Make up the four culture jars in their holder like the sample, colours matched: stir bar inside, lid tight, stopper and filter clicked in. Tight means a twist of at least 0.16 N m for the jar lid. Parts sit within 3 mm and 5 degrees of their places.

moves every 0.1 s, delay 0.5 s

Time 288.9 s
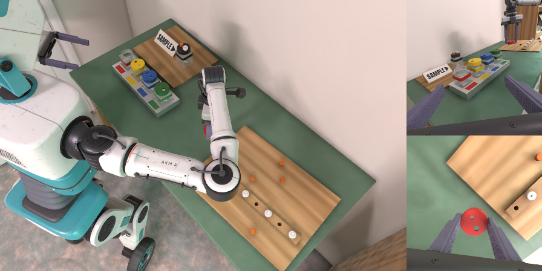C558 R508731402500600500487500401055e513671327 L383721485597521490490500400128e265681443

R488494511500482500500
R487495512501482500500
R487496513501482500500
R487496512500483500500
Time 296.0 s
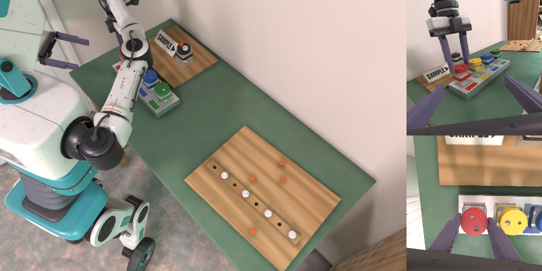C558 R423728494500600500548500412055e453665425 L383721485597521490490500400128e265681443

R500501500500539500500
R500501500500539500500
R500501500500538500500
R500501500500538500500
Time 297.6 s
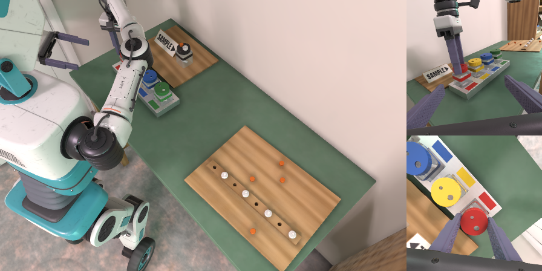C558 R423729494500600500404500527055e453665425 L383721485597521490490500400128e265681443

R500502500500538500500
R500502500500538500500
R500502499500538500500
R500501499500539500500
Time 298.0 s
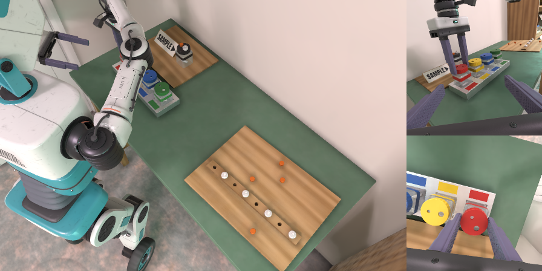C558 R423729494500600500434500575055e453665425 L383721485597521490490500400128e265681443

R500501500500539500500
R500501500499538500500
R500501500499537500500
R500501499500534500500
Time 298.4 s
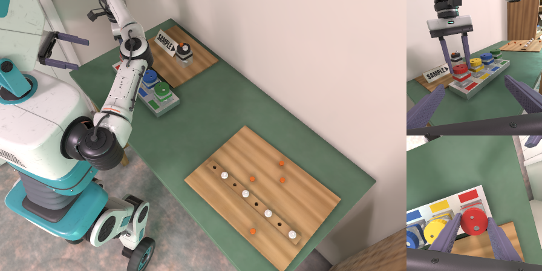C558 R423729494500600500493500600055e453664425 L383721485597521490490500400128e265681443

R500501500500528500500
R501502500500520500500
R500502500500511500500
hold
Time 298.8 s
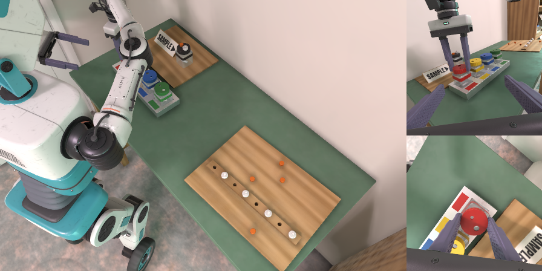C558 R423729494500600500543500590055e453664425 L383721485597521490490500400128e265681443

hold
R500501500500500500515
R500501500500500500511
hold
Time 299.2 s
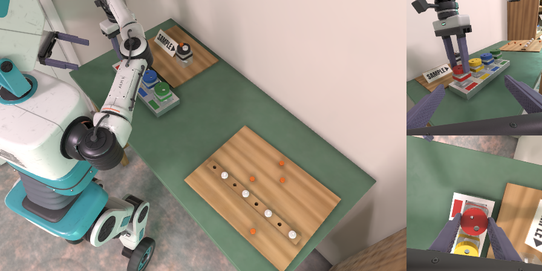C558 R423729494500600500573500568055e453664425 L383721485597521490490500400128e265681443

R500501500
hold
hold
R500500500
hold
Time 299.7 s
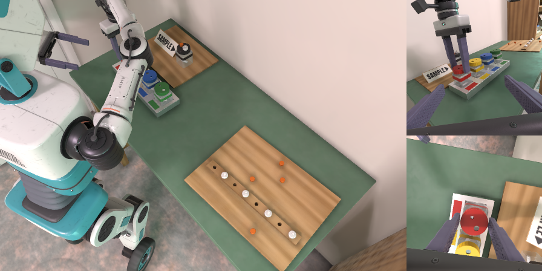C558 R423729494500600500574500567070e453664425 L383721485597521490490500400128e265681443

hold
R500500500500491500500
R501500500500481500500
R500500499500471500500
R500500499500463500500
R500500500500458500500
R501500501500455500500
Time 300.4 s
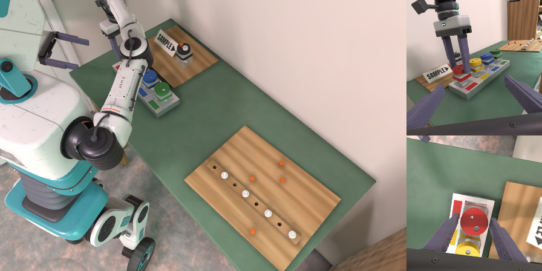C558 R423729494500600500573500568066e453664425 L383721485597521490490500400128e265681443

R500501500500454500500
R500501500500454500500
R500500500500454500500
R500499500500453500500
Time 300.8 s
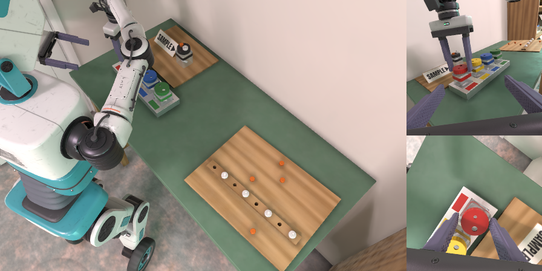C558 R424729493500600500533500594066e454664424 L383721485597521490490500400128e265681443

R500500500500453500500
R500500500501454500500
R499500500501454500500
R500500501500454500500
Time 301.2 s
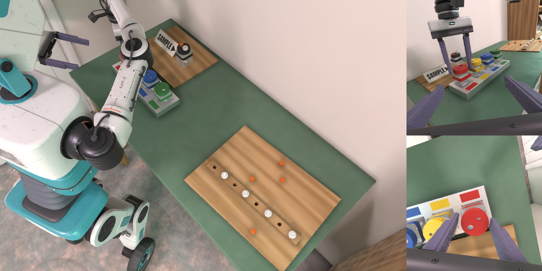C558 R424730494500600500457500590066e453665425 L383721485597521490490500400128e265681443

R500500501500454500500
R500500500500454500500
R500500500500453500500
R500499500500453500500
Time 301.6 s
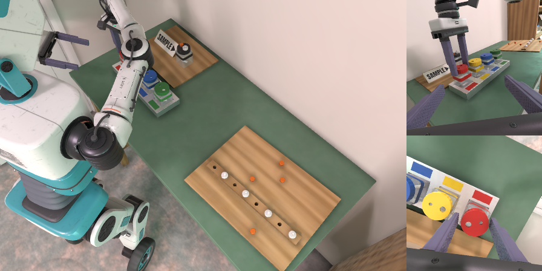C558 R424730493500600500413500549066e453665425 L383721485597521490490500400128e265681443

R500500501500454500500
R500500501500454500500
R500501500500454500500
R500500499500454500500
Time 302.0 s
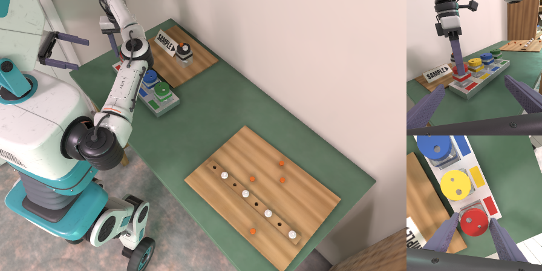C558 R423730494500600500402500481066e453665425 L383721485597521490490500400128e265681443

R500500499500456500500
R500500500500460500500
R500500500500467500500
R500500500500476500500
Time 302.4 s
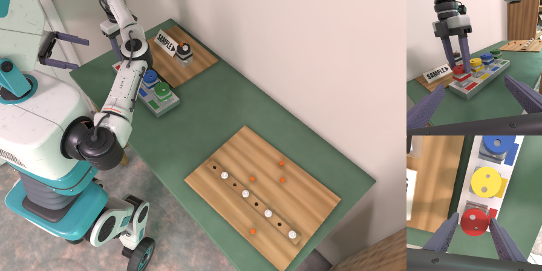C558 R423729494500600500438500422066e453665425 L383721485597521490490500400128e265681443

R500500500500487500500
hold
hold
R500500500500500500495
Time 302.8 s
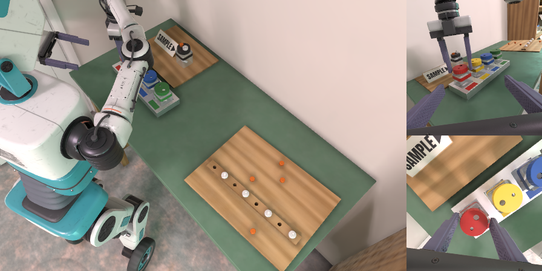C558 R423730494500600500496500400066e453666425 L383721485597521490490500400128e265681443

hold
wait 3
R500500500500500500495
hold
R500500500500500500495
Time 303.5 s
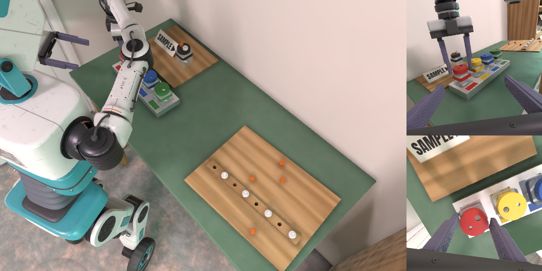C558 R423730494500600500513500401066e453666425 L383721485597521490490500400128e265681443

hold
hold
hold
hold
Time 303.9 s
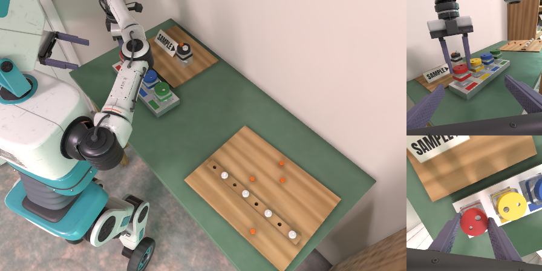C558 R423729494500600500513500401056e453666425 L383721485597521490490500400128e265681443

R500500499500508500500
R500500499500516500500
R500500500500523500500
R500500500499529500500
R500500500499534500500
R500500500500536500500
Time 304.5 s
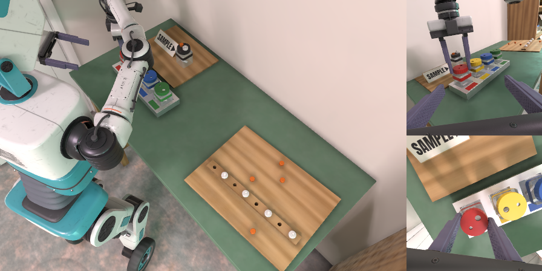C558 R423729494500600500512500401056e453666425 L383721485597521490490500400128e265681443

R500500499500537500500
R501500499500537500500
R501500500500537500500
R501500500500537500500
